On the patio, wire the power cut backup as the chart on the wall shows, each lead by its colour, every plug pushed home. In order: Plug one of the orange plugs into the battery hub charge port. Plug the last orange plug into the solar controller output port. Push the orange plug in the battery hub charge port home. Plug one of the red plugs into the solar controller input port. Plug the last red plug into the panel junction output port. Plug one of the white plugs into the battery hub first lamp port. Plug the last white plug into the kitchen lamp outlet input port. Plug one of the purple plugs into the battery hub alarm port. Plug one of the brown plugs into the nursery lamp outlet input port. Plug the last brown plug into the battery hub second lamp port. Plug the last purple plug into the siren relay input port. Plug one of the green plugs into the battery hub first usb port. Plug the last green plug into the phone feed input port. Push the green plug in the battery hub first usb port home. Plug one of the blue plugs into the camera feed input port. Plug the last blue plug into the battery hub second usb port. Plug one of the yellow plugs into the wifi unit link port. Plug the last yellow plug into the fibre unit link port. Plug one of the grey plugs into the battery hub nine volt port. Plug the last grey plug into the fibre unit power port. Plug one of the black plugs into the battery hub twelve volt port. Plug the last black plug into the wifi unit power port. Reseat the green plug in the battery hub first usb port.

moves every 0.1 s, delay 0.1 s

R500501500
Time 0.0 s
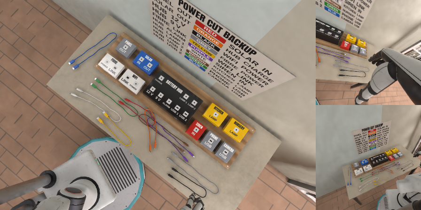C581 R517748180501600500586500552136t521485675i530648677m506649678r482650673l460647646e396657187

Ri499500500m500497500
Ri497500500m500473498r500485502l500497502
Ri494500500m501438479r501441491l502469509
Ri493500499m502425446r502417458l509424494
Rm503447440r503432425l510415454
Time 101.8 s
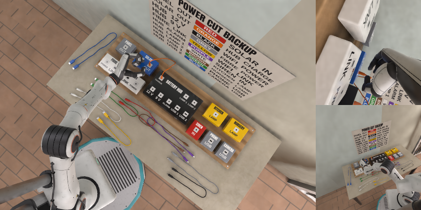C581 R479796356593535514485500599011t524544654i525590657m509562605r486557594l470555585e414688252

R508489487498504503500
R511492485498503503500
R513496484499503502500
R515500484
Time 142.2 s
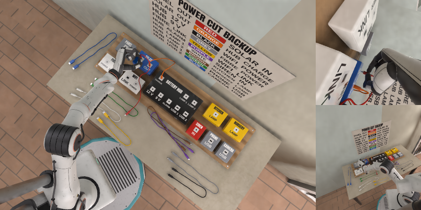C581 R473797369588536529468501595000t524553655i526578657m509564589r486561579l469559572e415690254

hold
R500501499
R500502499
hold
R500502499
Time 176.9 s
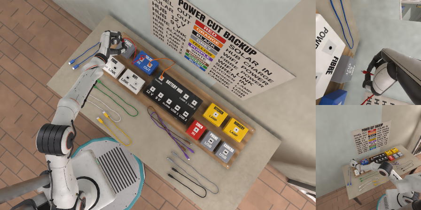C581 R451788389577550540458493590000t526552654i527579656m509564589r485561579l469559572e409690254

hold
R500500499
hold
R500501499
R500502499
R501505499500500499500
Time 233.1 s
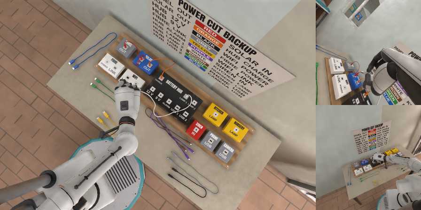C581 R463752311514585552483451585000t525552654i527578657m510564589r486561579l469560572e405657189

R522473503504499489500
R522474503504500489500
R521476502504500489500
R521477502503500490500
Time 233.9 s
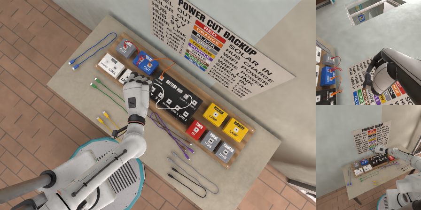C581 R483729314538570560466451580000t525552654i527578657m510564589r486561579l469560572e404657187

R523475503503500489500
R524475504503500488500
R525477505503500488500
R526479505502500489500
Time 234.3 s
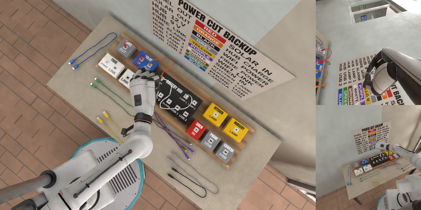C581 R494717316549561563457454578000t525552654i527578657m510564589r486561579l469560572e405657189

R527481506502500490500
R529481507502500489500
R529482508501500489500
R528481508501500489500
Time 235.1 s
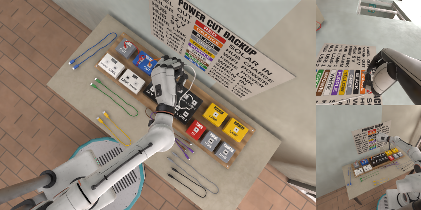C581 R520699324565540565444467576000t525552654i527578657m510564589r486561579l469560572e417659197

R526484507501501489500t502508497
R526484508502501489500
R526488506501500491500
R525496503500500492500
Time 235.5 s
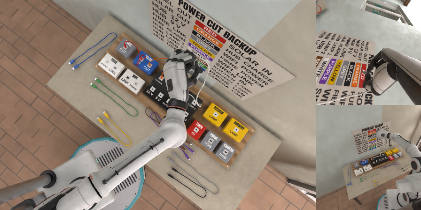C581 R532691327570529565440475576000t525553655i527578657m510564589r486561579l469560572e424661201

R522508501499501494500
R518520500498501497500
R516529498497501499500
R515533496497501500500
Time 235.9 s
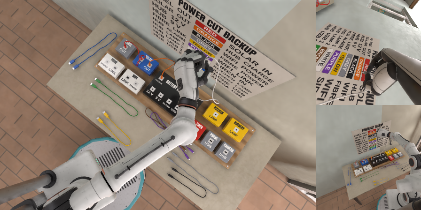C581 R542696328572527564439482577000t526553655i527578657m510564589r486561579l469560572e431664205

R513534496497501501500
R513534496497501501500
R514536496496501500500
R513535496496501500500
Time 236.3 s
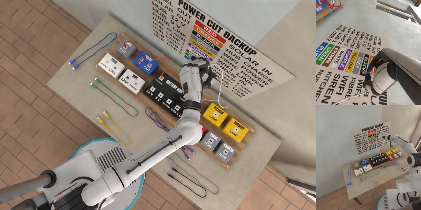C581 R548710326573530561440485579000t526553655i527578657m510564589r486561579l469560572e437667208

R513533496497501501500
R513531496497501501500
R513532495497500500500
R513534494496501500500
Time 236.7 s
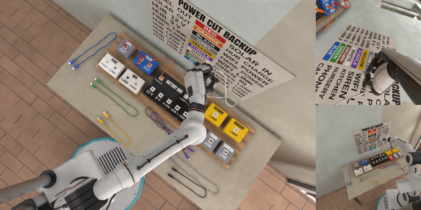C581 R554724325573534559441489580000t526553655i527578657m510564589r486561579l469560572e443671210

R514534491497502501500
R514532488497502501500
R516532484497502501500
R517530484497502501500
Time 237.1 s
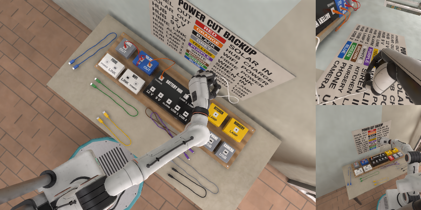C581 R560739320574537556443492581000t526553655i527578657m510564589r486561579l469560572e449676212

R517530484497502502500
R516529485498502502500
R516529484498503501500
R516530485497503500500
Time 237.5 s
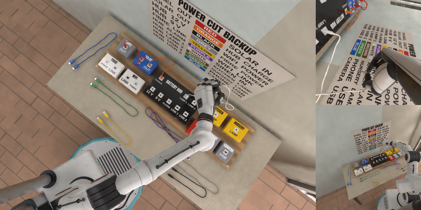C581 R568752314575541552445493583000t526553655i527578657m510564589r486561579l469560572e455680212

R516529484497502501500
R516528482498502501500
R514529482
R511530482498502500500
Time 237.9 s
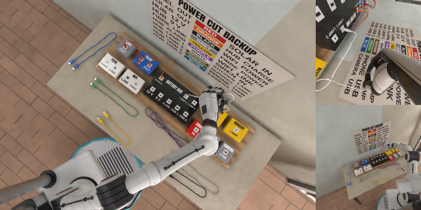C581 R575764306576544549448496585000t526553655i527578657m510564589r486561579l469560572e461686212

R507528482
R503527481
R501528478
R500528477
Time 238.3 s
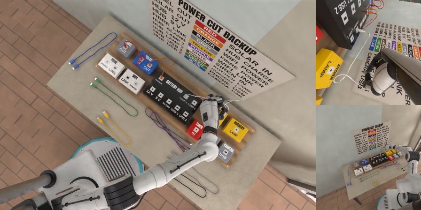C581 R578776298576544547449497586000t526553655i527578657m510564589r486561579l469560572e466690210

R499526478
R498523480
R498516486
R499511491
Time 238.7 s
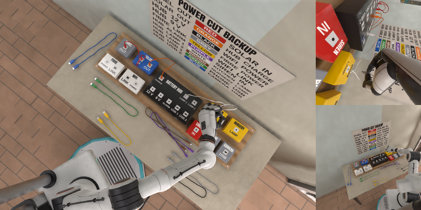C581 R578786289576544547449497586000t526553655i527578657m510564589r486561579l469560572e469693207

R499507496
hold
hold
hold
hold
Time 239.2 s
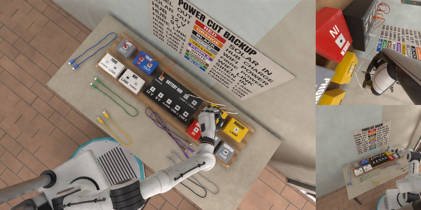C581 R578788288576544547449497586000t526553655i527578657m510564589r486561579l469560572e470694207

hold
R498501500
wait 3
R500502499
R500503499
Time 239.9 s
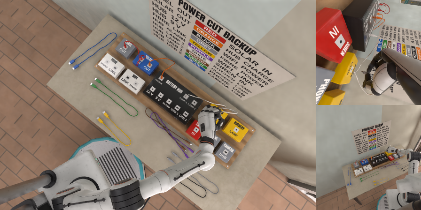C581 R578789288576544547449497586000t526553655i527578657m510564589r486561579l469560572e470693207

R499506499
R499509500500500499500
R500511500
R500511499501500498500
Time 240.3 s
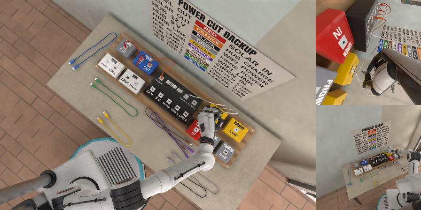C581 R578791288576544547449497586000t526553655i527578657m510564589r486561579l469560572e471695207

R499511499
R499513498501501498500
R500510499
R499509499500500499500
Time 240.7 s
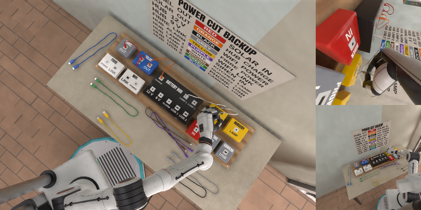C581 R578795288578542547449498586000t526553655i527578657m510564589r486561579l469560572e473697207

R499507500
R499505500
R500502500
hold
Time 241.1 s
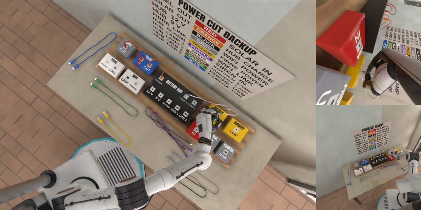C581 R578798288578541547449498586000t526553655i527578657m510564589r486561579l469560572e474699208

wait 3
R499502500
hold
R500503500
hold
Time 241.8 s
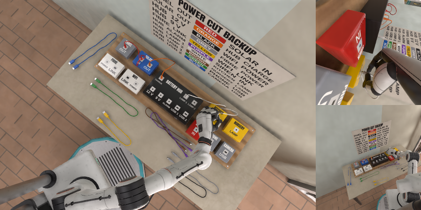C581 R578799288578541547449498586000t526553655i527578657m510564589r486561579l469560572e474699208

R500502499
R499502499
hold
R500503500
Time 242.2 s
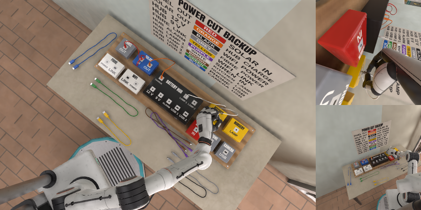C581 R578799288578541547449498586000t526553655i527578657m510564589r486561579l469560572e474700208

R500503500
R499503500
R499503500
hold
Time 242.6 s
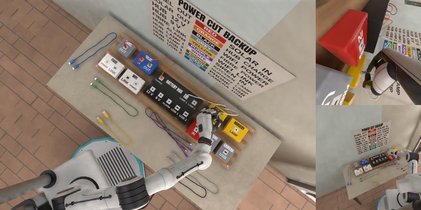C581 R578799288578541547449498586000t525553655i527578657m510564589r486561579l469560572e474700208

R499500500
R499500499
hold
hold
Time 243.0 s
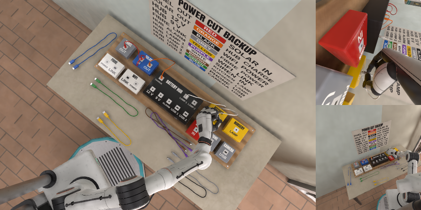C581 R578799288578541547449498586000t526553655i527578657m510564589r486561579l469560572e474700208

hold
hold
Rt501510495i501490495
R499502500t502513493i502488493
R499504499t502514493i502487493
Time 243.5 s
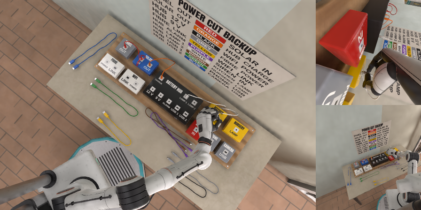C581 R578799288578541547449498586000t525553655i527578657m510564589r486561579l469560572e474700208

R499505499
R499506499
R498505499500500500500
hold
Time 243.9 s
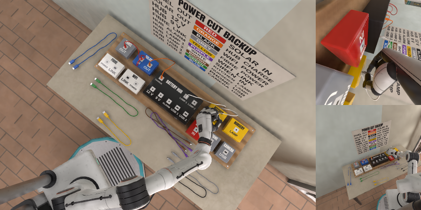C581 R578800288578541547449498586000t525553655i526578657m510564589r486561579l469560572e474700208

hold
hold
hold
R499505500
hold
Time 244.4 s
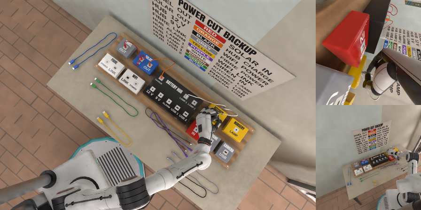C581 R578800287578541547449498586000t525553655i526578657m510564589r486561579l469560572e474700208

hold
R499504499
R499505499
R499506499
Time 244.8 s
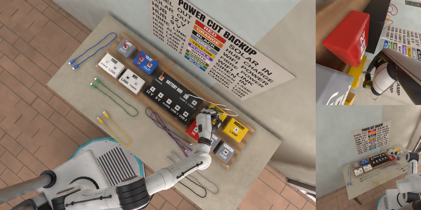C581 R578800287578541547449498586000t525553655i526578657m510564589r486561579l469560572e474700208

R498507499
hold
R498507499
hold
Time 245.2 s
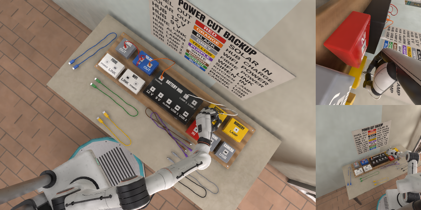C581 R578800287578540547449498586000t524553654i526578657m510564589r486561579l469560572e474700208

hold
R499507499
R499508499
hold
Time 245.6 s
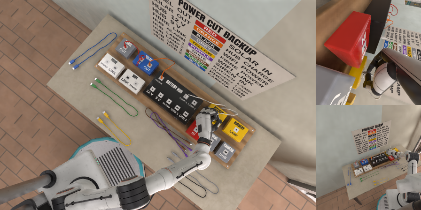C581 R578801287578540547449498586000t524553654i526578657m510564589r486561579l469560572e475700208

hold
hold
Rt504516493i503484491
R499508499t504516492
R499509499
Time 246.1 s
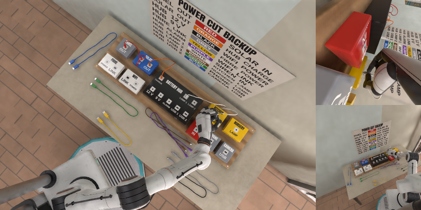C581 R578801287578541547449498586000t524553655i526578657m510564589r486561579l469560572e475701208

Ri504484490
R499507498
R499507498
R499509498t504516492i496483489
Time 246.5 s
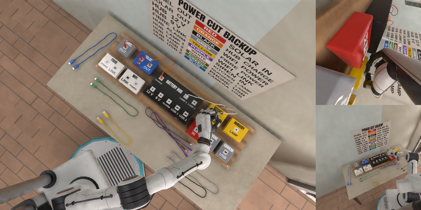C581 R578801288578540547449498586000t524554655i534578658m510564589r486561579l469560572e475701208

R499510497
Rt506516492
hold
R499506499
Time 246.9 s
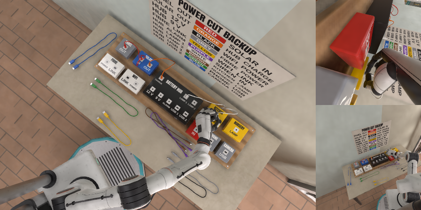C581 R578802287578541547449498586000t523554655i529579658m510564589r486561579l469560572e475702208

R499507499
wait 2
R500501500500500500500t505512494i500487492
Rt501503498i499496498
Rt500499500i500501500
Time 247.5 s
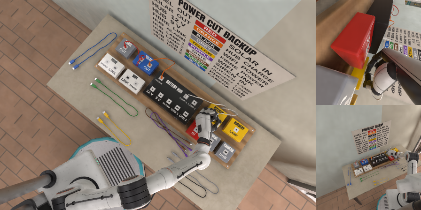C581 R578803287578541547449498586000t524553655i529578658m510564589r486561579l469560572e475702208

Rt500498500i501502500
Rt500498500i501503500
Rt500497500i501503500
Rt500494500i499507500m500499503r500499502l500499502
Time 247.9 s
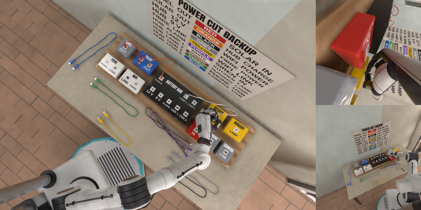C581 R578803287578540547449498586000t524552655i529580658m510564589r486561579l469560572e475702208

Rt500493500i497508499m500498509r500498506l501497504
Rt500495500m499497511r500498505l501497508
Ri497503499m499499510r500498508l500499505
Rm499500507r500500505l500499503
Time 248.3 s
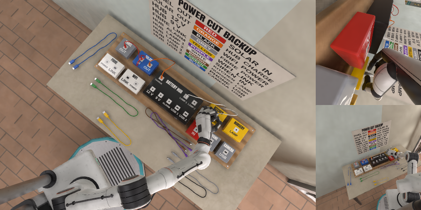C581 R578803288578540547449498586009t524545655i527589657m509562597r486559584l469557577e475702208

Ri499500500r500501505l500500502
R499501499m500500503r500500503l501500502
R498502498r500500503l501500502
R498502498r500499502l501500502
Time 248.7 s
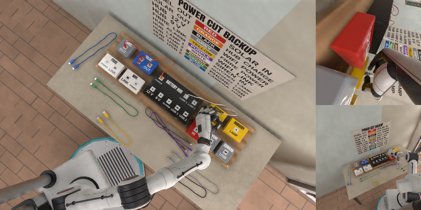C581 R578803287578541547449498586011t524544655i525590657m508561604r486559591l469556581e475702208

R497500498r500499502l500500502
R496498497l500499502
R494497496
R493498495
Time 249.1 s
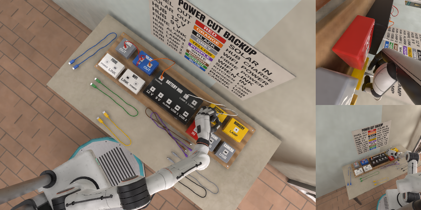C581 R577802287578540547449498586010t524544655i525590657m509561605r486557594l469556584e475701208

R491497494
R489495493
R488492493
R489492494
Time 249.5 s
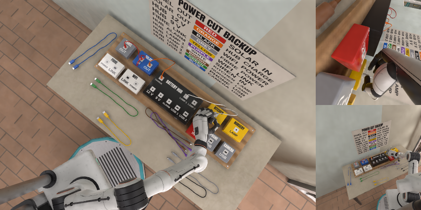C581 R573800284578540547449498586010t524544655i525590657m509561605r486557594l469555584e473697206

R493495497
hold
hold
hold
